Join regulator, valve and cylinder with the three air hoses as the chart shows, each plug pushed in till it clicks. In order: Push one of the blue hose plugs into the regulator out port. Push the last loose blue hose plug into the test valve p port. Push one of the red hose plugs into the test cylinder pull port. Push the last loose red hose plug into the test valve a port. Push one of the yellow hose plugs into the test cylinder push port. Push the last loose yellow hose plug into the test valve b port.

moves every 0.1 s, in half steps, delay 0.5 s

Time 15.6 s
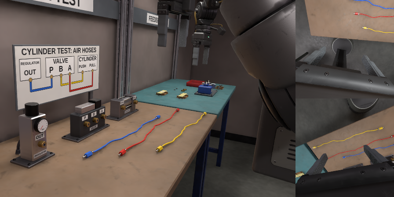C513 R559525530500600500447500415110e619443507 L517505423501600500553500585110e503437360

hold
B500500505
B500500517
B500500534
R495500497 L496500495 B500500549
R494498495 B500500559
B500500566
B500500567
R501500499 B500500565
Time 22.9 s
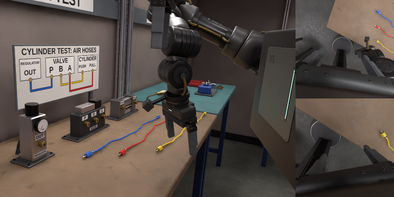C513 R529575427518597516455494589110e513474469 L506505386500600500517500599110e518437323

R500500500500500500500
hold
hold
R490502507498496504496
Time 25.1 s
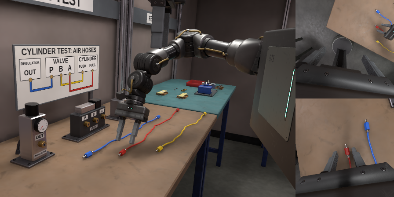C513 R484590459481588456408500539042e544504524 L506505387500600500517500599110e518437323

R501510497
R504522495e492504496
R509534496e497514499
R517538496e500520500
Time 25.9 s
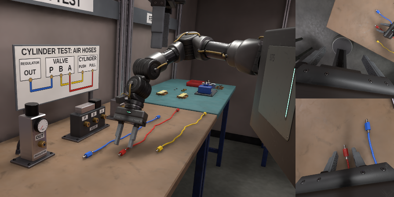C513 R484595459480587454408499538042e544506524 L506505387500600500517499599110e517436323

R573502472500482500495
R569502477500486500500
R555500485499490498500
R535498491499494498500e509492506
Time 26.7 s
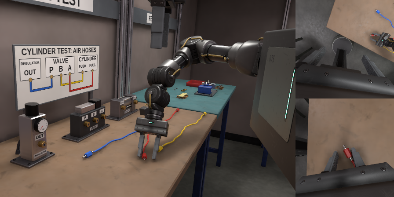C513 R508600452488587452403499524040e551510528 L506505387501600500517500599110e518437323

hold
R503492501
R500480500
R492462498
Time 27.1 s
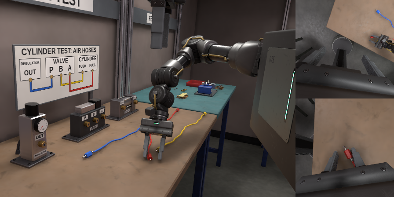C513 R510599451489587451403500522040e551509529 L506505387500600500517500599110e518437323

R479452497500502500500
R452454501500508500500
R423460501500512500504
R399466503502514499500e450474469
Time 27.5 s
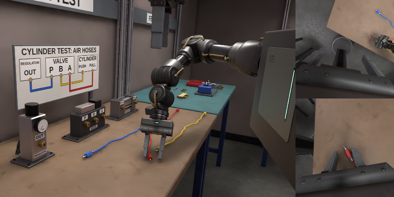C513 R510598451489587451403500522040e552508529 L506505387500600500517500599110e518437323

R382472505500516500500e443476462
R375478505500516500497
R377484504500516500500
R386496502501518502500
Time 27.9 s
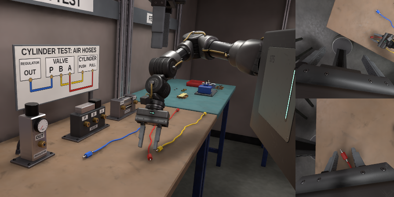C513 R501588451486587452404500527040e549503527 L507505387500600500517500599110e518437323

R399508501501518502500
R419526502501514502500
R442536503501510502500
R466534504501508502500
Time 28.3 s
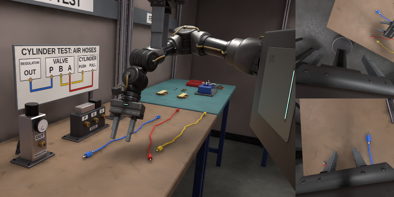C513 R475584452482587454407501537041e536500518 L506505387500600500517500599110e518437323

R485524503
R494510502
R500504500
hold
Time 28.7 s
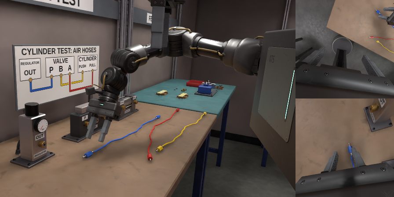C513 R459587451478587456411501546041e528502510 L506505387500600500517500599110e518437323

hold
hold
R503510501
R503524501499500498495
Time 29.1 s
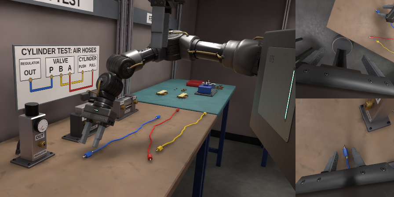C513 R456591452476587457412500548041e525506508 L506505387500600500517500599110e518437323

R502536499
R499538498500500500492
R500532500
R500520500
hold
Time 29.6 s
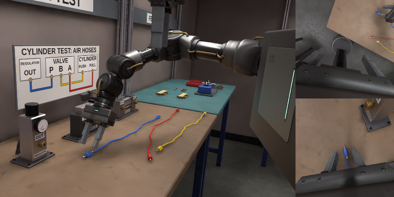C513 R456592452476587457412500548041e525506508 L506505387500600500517500599110e518437323

hold
hold
R500500500500498500467
hold
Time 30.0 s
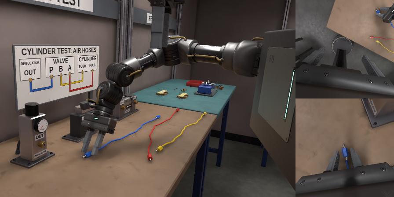C513 R456599452476587456412500548033e524511507 L506505387501600500517500599110e518437323

R500500500500500500500
hold
hold
hold
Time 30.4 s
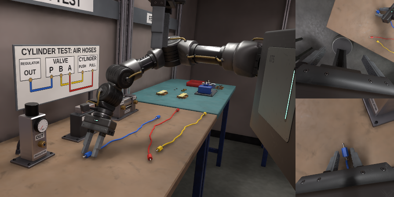C513 R456600452476587456412500548033e524512507 L506505387500600500517500599110e518437323

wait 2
R500492500
R500480500500504500500
R497462499500514500500e507472507
R497448499500524500500
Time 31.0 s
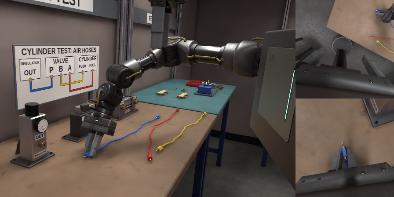C513 R456600452476587456412500548016e524512507 L506505387500600500517500599110e518437323

R494440494500538500500
R490444485500548500500
R482454473500554500500
R477466462500558500500
R474474457500560500500
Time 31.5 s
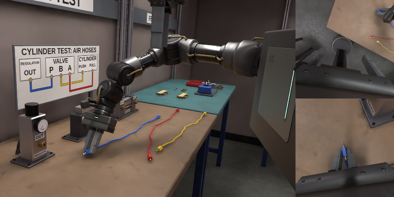C513 R456595452474587458416500554016e526507508 L506505387501600500517500599110e518437323

R473482453500562500500
R472492451500562500500e445482419
R470500448502560499500e438490402
R469506451503560501500e440500393
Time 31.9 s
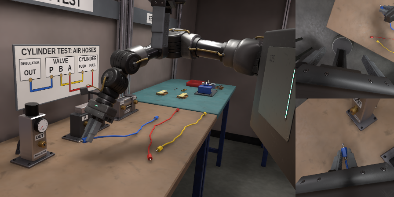C513 R453584448461587469439500579016e524503506 L506505387500600500517500599110e518437323

R469510458501560502500e447508393
R469518475500558500500e457516401
R466518492500554500500e467520411
R468518507500544500500e477516431
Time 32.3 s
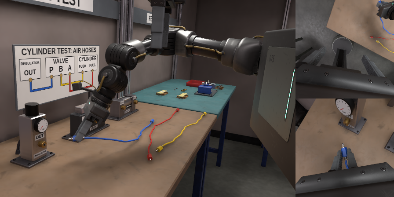C513 R448581440452587486474501596016e517500496 L506505387500600500517500599110e518437323

R473518513500532500500e485514450
R479512512500518500500e493512471
R486508507e495510486
R493502504500502500500e498508497
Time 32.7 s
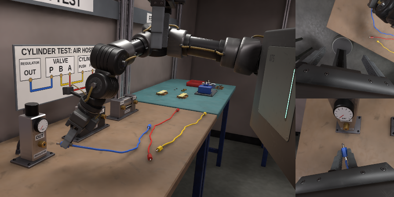C513 R441584432451587510520500598016e505503470 L506505386500600500517500599110e517436323

Re500500500
hold
hold
hold
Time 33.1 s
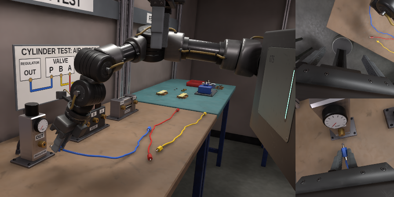C513 R435587433454587519539500592016e503505463 L506505387501600500517500599110e518437323

R498500501
R495500503
R492500506
R490500507
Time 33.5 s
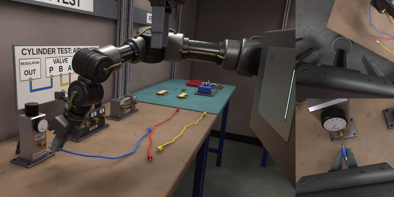C513 R435587434454587519540500592016e503505463 L506505387500600500517500599110e518437323

R489500505
R489498505
R489498505
R491500504
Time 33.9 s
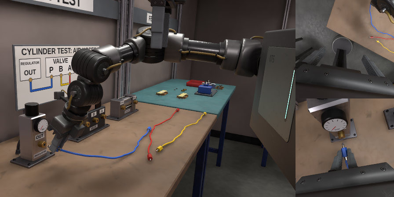C513 R434587434454587519540500592016e503505463 L506505387500600500517500599110e518437323

R491500504
R490500507
R490500507
R489500505
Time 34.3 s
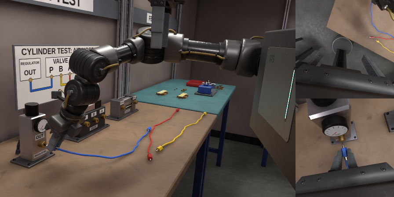C513 R431587436454587520540500592016e503506462 L506505387500600500517500599110e518437323

R486500507
R484502508
R484502508
R482502510
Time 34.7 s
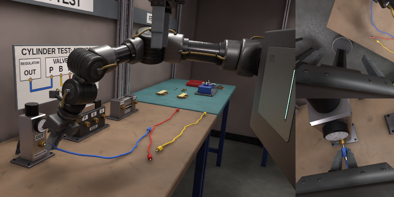C513 R430587436455587519540500592016e503506462 L506505386500600500517500599110e518437323

R479502512
R476502514
R477502513
R474502515
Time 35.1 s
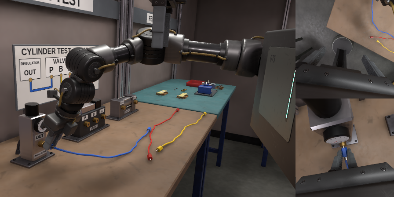C513 R428587437455587519540500592016e503507460 L507505386500600500517500599110e518437323

R470502516
R494506502500500500500
hold
hold
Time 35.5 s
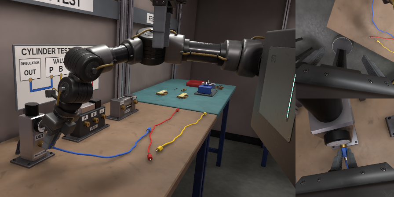C513 R427587437456588519539500592016e503507459 L507505386500600501517499599110e518437323

hold
hold
hold
R502506499
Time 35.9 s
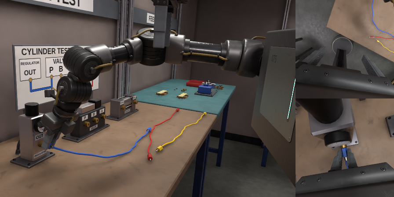C513 R427587437457588519540500592016e503507459 L506505387500600500517500599110e518437323

R507504496
hold
R508504494
hold
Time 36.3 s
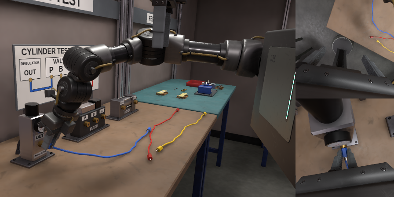C513 R427587437457588519540500592016e502507459 L507505386500600500517500599110e518437323

hold
hold
R507504496498500497518
R505506497
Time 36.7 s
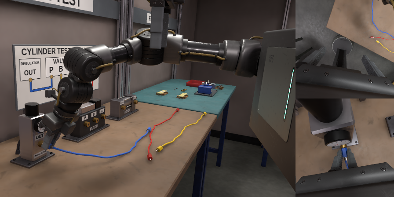C513 R427587437456588519540500592016e503507460 L506505387501600500517500599110e518437323

R502504499
R498496501
R504490499
R511482498
R521470498500504500500
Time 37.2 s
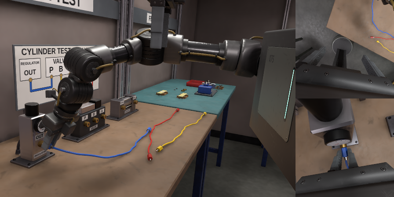C513 R428588437456588519540500592033e503507460 L506505387500600500517500599110e518437323

R531462503499508498500
R548462521501516497500e511462527
R560472542499526496500e514454532
R570486568498534497500e520448544
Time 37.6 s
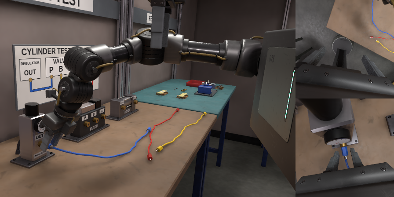C513 R428586437457588518540500592034e503507460 L506505387501600500517500599110e518437323

R575500587498538497500e525450551
R581506598497538495500e528466563
R581506598497538495500e530466559
R583502598497540495500e535474566
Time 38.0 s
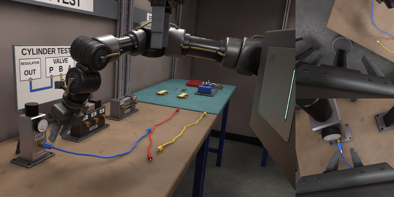C513 R438579441460589523550500587034e505498466 L506505386501600500517499599110e518437323

R582500597497542495504e536480565
R583504598497542495500e540478562
R585508597497540495507e544482565
R587506593495540496500e550492570
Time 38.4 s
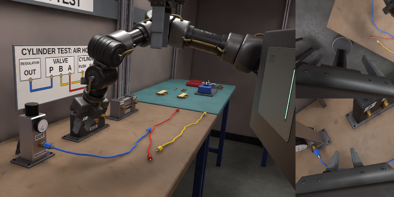C513 R453579460469590530571501571034e510490479 L506505387501600500517499599110e518437323

R588506590496540498500e555500574
R586504592496540498500e559502573
R584504593496540498500
R583506591496540498500
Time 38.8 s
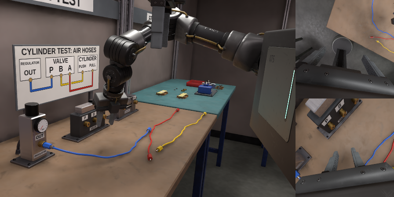C513 R470580480481592535588500548041e519485493 L506505387501600500517499599110e518437323

R581510588496538498500
R575520579494538499500
R566532569496536501500
R549540551497532499500e535524530
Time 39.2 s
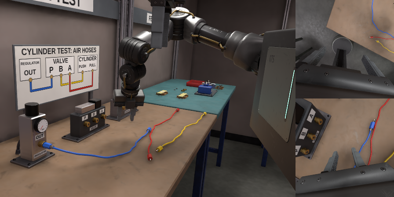C513 R485581497491593536597501524041e527485505 L506505387500600500517500599110e518437323

R534540535499526498500
R521530520499518498500
R511518509
R505510504500502500500
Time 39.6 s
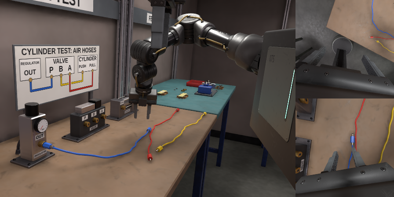C513 R503585516502594533600500493041e545490522 L506505387500600500517500599110e518437323

hold
hold
hold
hold
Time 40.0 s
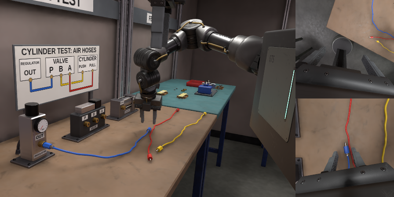C513 R508591522507595532598500480041e547494524 L506505387501600500517500599110e518437323

hold
R501502512500500500497
R500508529501502502490
R499514549
R496516558500502500496
R497520546
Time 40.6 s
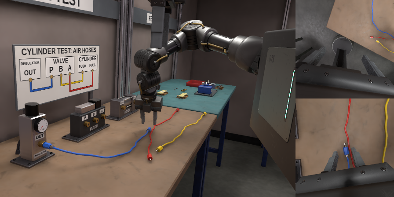C513 R508592522507595532598500480041e547494524 L506505387500600500517500599110e518437323

R499524527503502501500
R502522511503502501500
R504520502
R511514498501502502500
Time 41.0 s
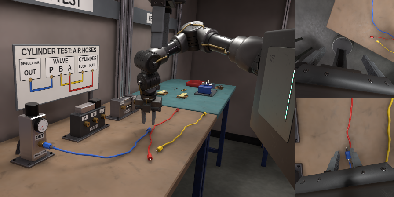C513 R508594529507594532598500479028e550497526 L506505387500600500517500599110e518437323

R515508494
R519502489
R517502486
R508502480e491492494
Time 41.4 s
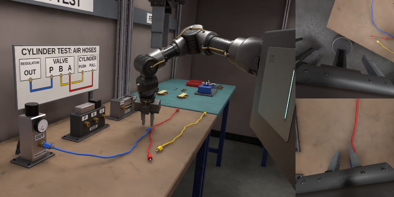C513 R508599534508594533597500477028e549500527 L506505387500600500517500599110e518437323

R499502474e483492490
R493500468e481498489
R490498468
R490498471
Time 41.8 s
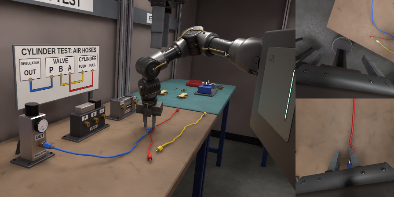C513 R511600533507594533597501477028e551500528 L506505387500600500517500599110e518437323

R491500472
R493500478
R495500486
hold
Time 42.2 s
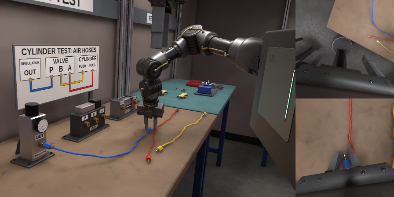C513 R511600529507594533597501477028e549499526 L506505387501600500517500599110e518437323

R499498498
R500498500500500500472
hold
hold
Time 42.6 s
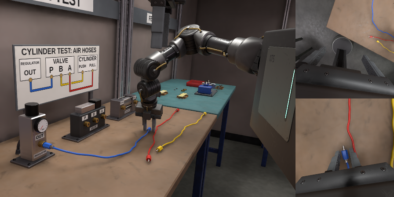C513 R509600523507594533597501477028e545499524 L506505387500600500517500599110e518437323

hold
hold
hold
R500494500
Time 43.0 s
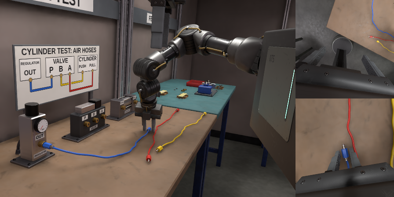C513 R509600522507594533597501477026e545499524 L506505387500600500517500599110e518437323

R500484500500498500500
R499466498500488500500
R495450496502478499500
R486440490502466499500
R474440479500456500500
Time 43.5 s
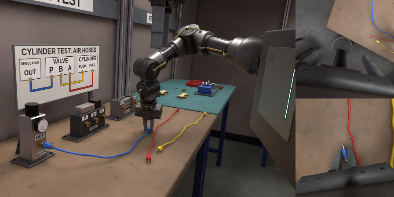C513 R509600522507594533597501477016e545499524 L506505387500600500517500599110e518437323

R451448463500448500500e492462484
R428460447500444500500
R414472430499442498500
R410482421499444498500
